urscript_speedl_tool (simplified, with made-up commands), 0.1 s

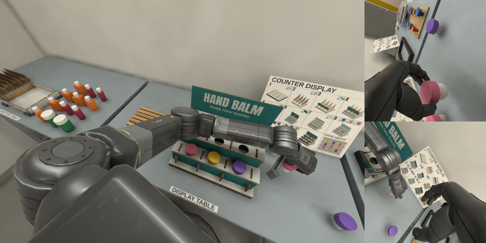R 421 215 60, 22 98 -1, 7 -1 100, 57, tips 15 11 124, 24 82 125, 7 83 125, -10 40 66, -21 39 60. L 429 529 241, 27 88 40, -83 0 55, 43, tips 15 -18 124, 24 -76 125, 6 -76 125, -10 -41 57, -22 -41 52. Base. Head 38 49. Camera 1474, 0 75 66, 100 0 0

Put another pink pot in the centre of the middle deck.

right: speedl(in_tool([0.000, 0.000, 0.000, 0.00, 0.00, 0.00]), a=5)
right: rq_move(104)
right: set_thumb([0.000, 0.000, 0.000])
right: set_index([0.000, 0.000, 0.000])
right: set_middle([0.000, 0.000, 0.000])
right: set_ring([0.000, 0.000, 0.000])
right: set_little([0.000, 0.000, 0.000])
left: speedl(in_tool([-0.049, -0.004, -0.154, 0.19, 0.00, -0.16]), a=5)
left: rq_move(179)
left: set_thumb([0.000, 0.000, 0.000])
left: set_index([0.000, 0.000, 0.000])
left: set_middle([0.000, 0.000, 0.000])
left: set_ring([0.000, 0.000, 0.000])
left: set_little([0.000, 0.000, 0.000])
set_base([0.000, 0.000, 0.00])
set_head([0.00, 0.00])
